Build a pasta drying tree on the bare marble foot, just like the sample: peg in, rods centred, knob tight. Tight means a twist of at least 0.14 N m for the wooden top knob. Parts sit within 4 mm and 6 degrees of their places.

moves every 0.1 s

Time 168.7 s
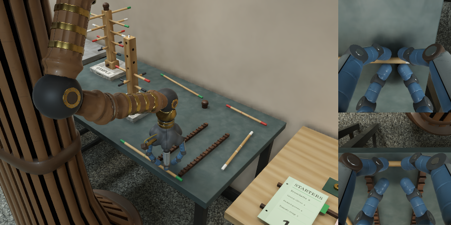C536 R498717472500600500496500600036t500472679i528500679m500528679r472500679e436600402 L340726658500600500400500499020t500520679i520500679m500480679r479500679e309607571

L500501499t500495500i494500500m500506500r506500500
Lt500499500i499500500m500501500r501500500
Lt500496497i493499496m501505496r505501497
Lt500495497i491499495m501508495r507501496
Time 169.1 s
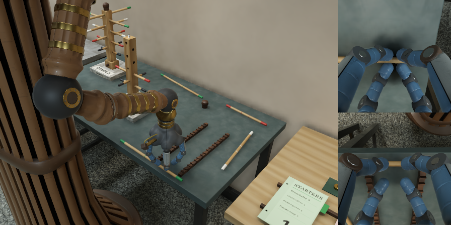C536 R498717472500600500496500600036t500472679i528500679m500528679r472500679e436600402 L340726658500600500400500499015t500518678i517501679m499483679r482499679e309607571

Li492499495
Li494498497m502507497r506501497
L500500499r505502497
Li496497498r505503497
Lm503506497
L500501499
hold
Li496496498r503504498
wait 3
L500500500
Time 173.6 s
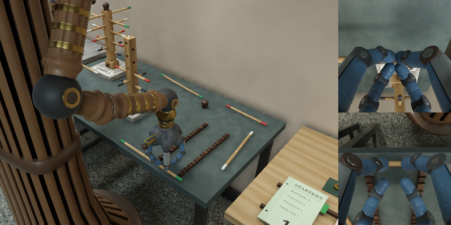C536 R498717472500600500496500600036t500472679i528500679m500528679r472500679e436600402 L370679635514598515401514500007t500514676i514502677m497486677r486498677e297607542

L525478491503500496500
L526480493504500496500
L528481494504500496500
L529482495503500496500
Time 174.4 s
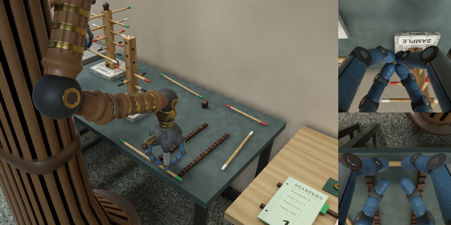C536 R498717472500600500496500600036t500472679i528500679m500528679r472500679e436600402 L395663632523594524403523501007t500514676i514502677m497486677r486498677e305612541

L524491501
L520492501501500499500
L516494500
L512497500
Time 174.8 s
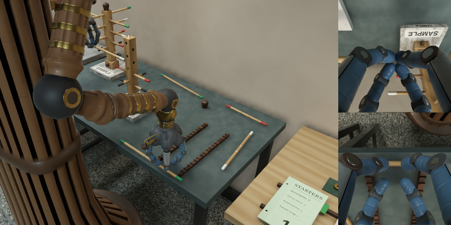C536 R498717472500600500496500600036t500472679i528500679m500528679r472500679e436600402 L403661632524594525403524501007t500514676i514502677m497486677r486498677e313615543

L509498500
L504498500
L501499500
hold
hold
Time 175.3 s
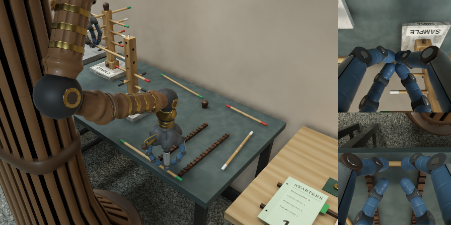C536 R498717472500600500496500600036t500472679i528500679m500528679r472500679e436600402 L405660632524594525403524501007t500514676i514502677m497486677r486498677e316616544

hold
hold
hold
L500500500
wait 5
L500500499
L501500498
L501501498
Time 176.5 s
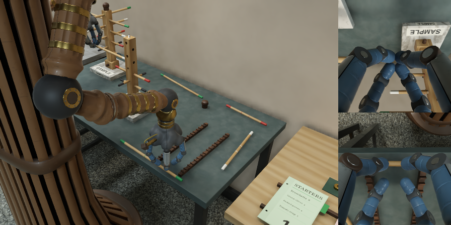C536 R498717472500600500496500600036t500472679i528500679m500528679r472500679e436600402 L405661632524594525403524501007t500514676i514502677m497486677r486498677e316616544

L501501498500499500500e498499502
L501501497
L502500497499500499500
L503500497
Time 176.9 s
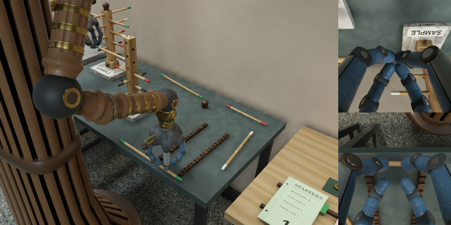C536 R498717472500600500496500600036t500472679i528500679m500528679r472500679e436600402 L406661631524594525403525500007t500514676i514502677m497486677r486498677e315616544

L503500497
L503499497
L503499497
L504499496
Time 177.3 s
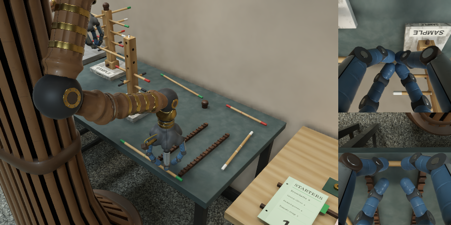C536 R498717472500600500496500600036t500472679i528500679m500528679r472500679e436600402 L407661630524594524403525500007t500514676i514502677m497487677r486498677e316616544

L504500496
L503500496
L503500495
L504499495
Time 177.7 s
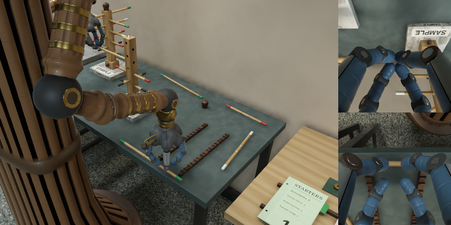C536 R498717472500600500496500600036t500472679i528500679m500528679r472500679e436600402 L409661629524594524403525500007t500514676i514502677m497487677r486498677e316616544

L504499496
L504500496
L505500495
L505499495
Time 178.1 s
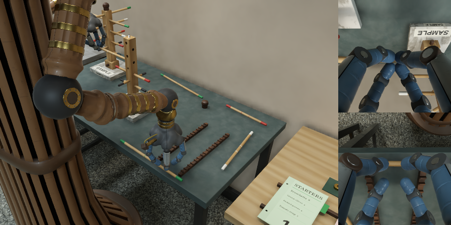C536 R498717472500600500496500600036t500472679i528500679m500528679r472500679e436600402 L411661627524594524403525500007t500514676i514502677m497487677r486498677e317617544

L505499496
L504500496
L504500495
L503499495
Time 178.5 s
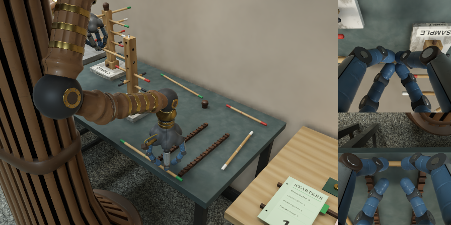C536 R498717472500600500496500600036t500472679i528500679m500528679r472500679e436600402 L413661625524594524403525500007t500514676i514502677m497487677r486498677e317617544

L503499496
L503500496
L503500496
L503500496
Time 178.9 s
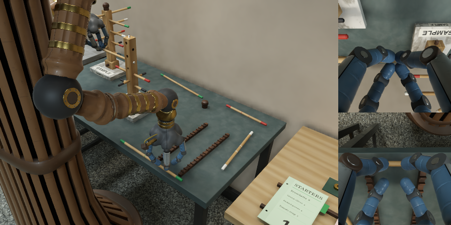C536 R498717472500600500496500600036t500472679i528500679m500528679r472500679e436600402 L415662624524594524403525500007t500514676i514502677m497487677r486498677e318617544

L504500496
L504500496
L503500496
L503500496
